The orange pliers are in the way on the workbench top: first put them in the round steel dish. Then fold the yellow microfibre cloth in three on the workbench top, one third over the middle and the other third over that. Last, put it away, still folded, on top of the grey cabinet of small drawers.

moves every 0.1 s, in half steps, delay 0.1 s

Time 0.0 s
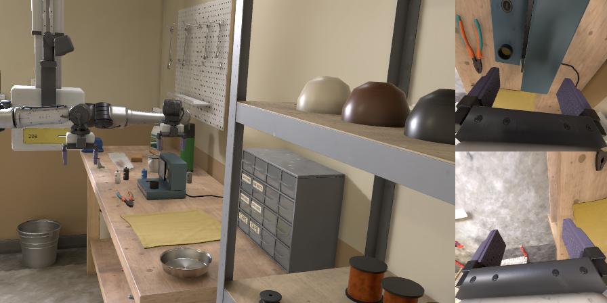C511 R366606673500600500593500536094e284569669 L440604753500600500593500536094e440581832

hold
R500498500 L500498500
R500490500e500490500 L500490500e500490500
R500478500e500476500 L500478500e500476500
R500466500e500464500 L500466500e500464500
R500458500e500460500 L500458500e502462499
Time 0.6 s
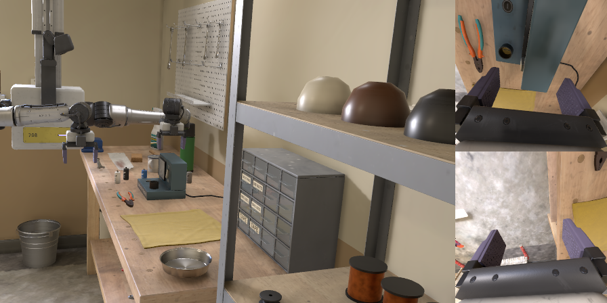C511 R366603673500600500593500536094e285566669 L440601753500600500593500536094e440579832

R500454500e500460500 L500454500e501464497
R500452500e501458502 L500452500e500458496
R500458500e500460500 L500458500e500460500
R500462500e500462500 L500462500e500462500
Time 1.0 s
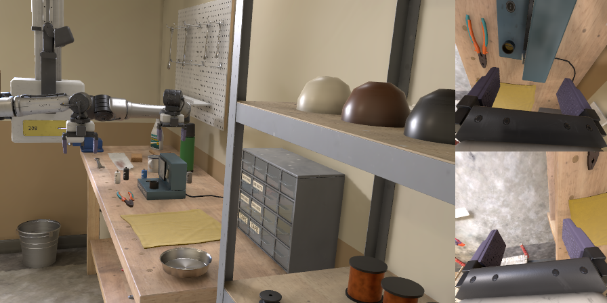C511 R366594673500600500593500536094e285558669 L440591753500600500593500536094e440570831

R500462500e500462500 L500462500e500462500
R500464500e500462500 L500464500e500462500
R500464500e500464500 L500464500e500464500
R500464500e500464500 L500464500e500464500
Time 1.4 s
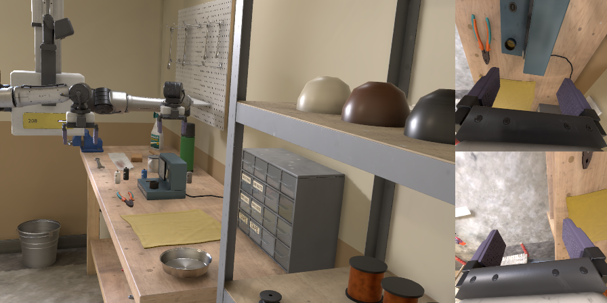C511 R366585673500600500593500536094e285548669 L440583753500600500593500536094e440560831

R500462500e500464500 L500464500e500464500
R500462500e500462500 L500462500e500462500
R500462500e500462500 L500462500e500462500
R500464500e500462500 L500464500e500462500
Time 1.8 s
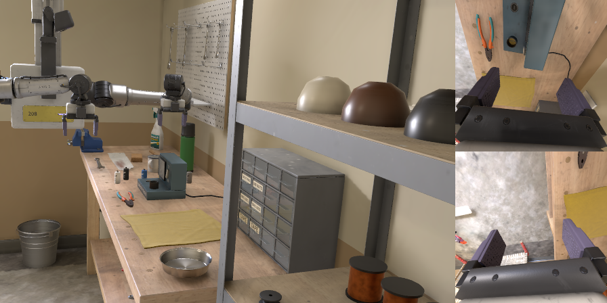C511 R366577673500600500593500536094e285540669 L440575753500600500593500536094e440553831

R500464500e500464500 L500464500e500464500
R500464500e500464500 L500464500e500464500
R500466500e500464500 L500466500e500464500
R500466500e500466500 L500468500e500466500
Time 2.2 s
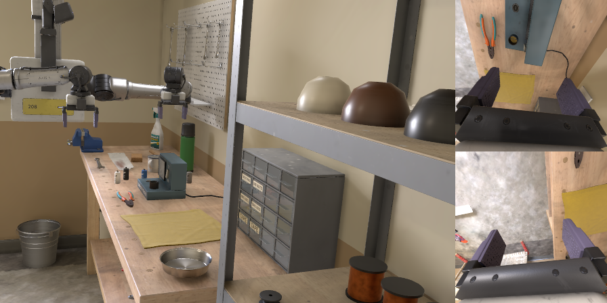C511 R366569673500600500593500536094e285532669 L440567753500600500593500536094e440545831

R500468500e500468500 L500468500e500468500
R500468500e500468500 L500466500e500468500
R500468500e500468500 L500466500e500466500
R500468500e500468500 L500468500e500466500
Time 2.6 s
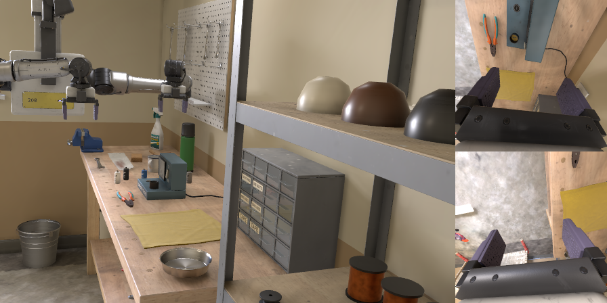C511 R366562673500600500593500536094e285525669 L440560753500600500593500536094e440538831

R500468500e500468500 L500470500e500468500
R500468500e500468500 L500470500e500470500
R500472500e500472500 L500474500e498470501
R500484500e499478498 L500482500e497472503
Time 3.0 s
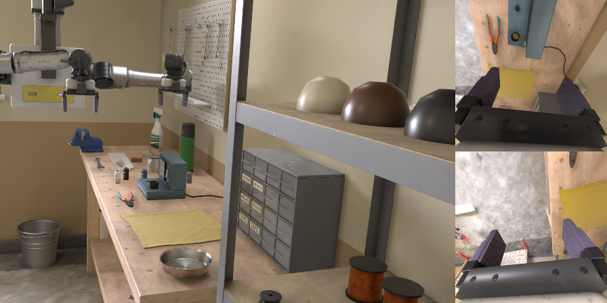C511 R366556672500600500593500536094e285519669 L440554753500600500593500536094e440531831

R500494500
hold
hold
hold
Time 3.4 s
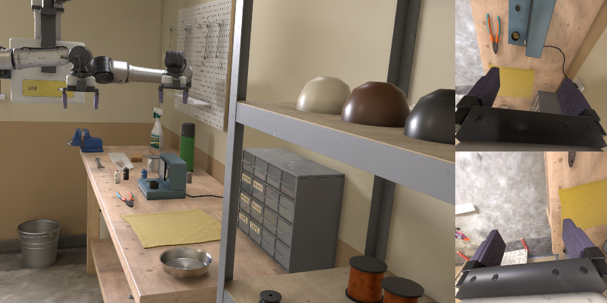C511 R366555673500600500593500536094e284517668 L439552753500600500593500536094e440529832

hold
hold
L500500500
L500504500500498500500
L502508499
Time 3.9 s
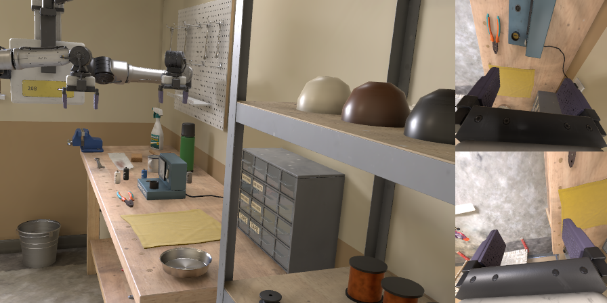C511 R366554672500600500593500536094e284517668 L440552753500600500593500537094e440529832

L502510499501496502500
L502512499499494503500
L504516498499494503500e498514505
L504522498499494503500e498518501
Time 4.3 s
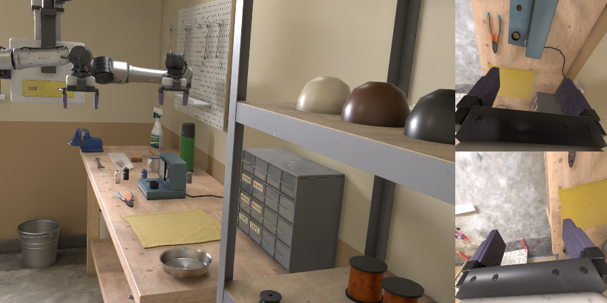C511 R366554673500600500593500536094e284517668 L440555753499600500592501540094e440531832

L503524497499492503500e499516498
L501528497499490503500e497516503
L501532497500490504500e497518503
L500534496500488504500e497518503
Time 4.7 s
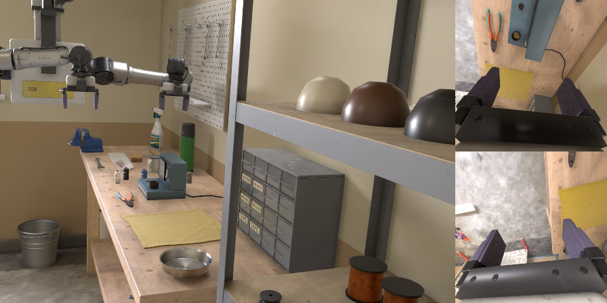C511 R366554673500600500593500536094e285517669 L440561753496600499589504546094e439534832

L501540493500488504500e498520501
L499542492498488505500e497522499
L496546491498488505500e497526497
L492548488500488504500e498528495
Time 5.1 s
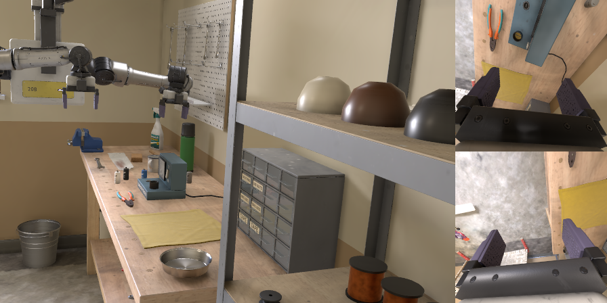C511 R366554673500600500593500536094e285518669 L440570751493600498584507554094e439539832

L489550485500490504500e499528492
L488554483498490505500e498530490
L486556482499490507500e498530490
L482556479499490507500e498532481
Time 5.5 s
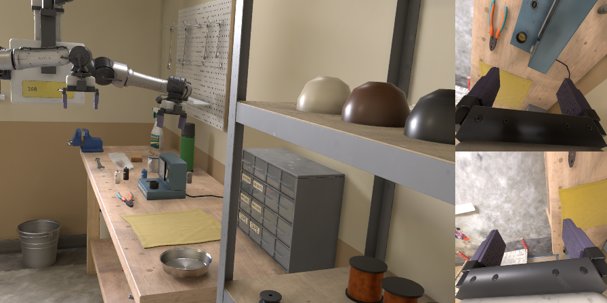C511 R366554673500600500593500536094e285518669 L438582748489599497579511560094e438545830

L478556475501490506500e499534483
L473558475501490506500e499534478
L470558472500492504500e498532477
L467558469500494504500e499532474
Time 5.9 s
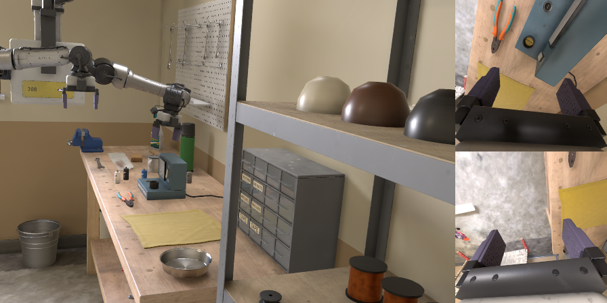C511 R366554672500600500593500536094e285518669 L433592743485599497575514565094e438550827

L464556468500496504500e500530470
L461554467500496504500e500530470
L459552468e501524467
L459550466499498503500e502520464
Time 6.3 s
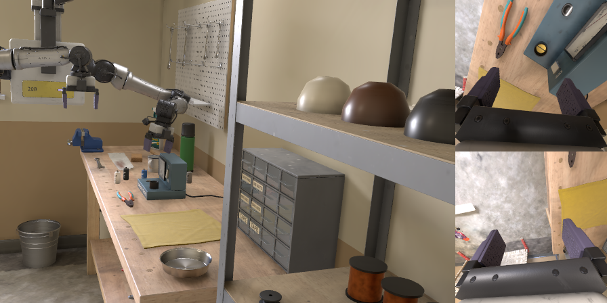C511 R366554673500600500593500536094e285518669 L425604736482598496572516567094e438556820

L457548467e503516462
L457546467501500502500e504514459
L456542469e503512457
L458540470502502499500e503510457
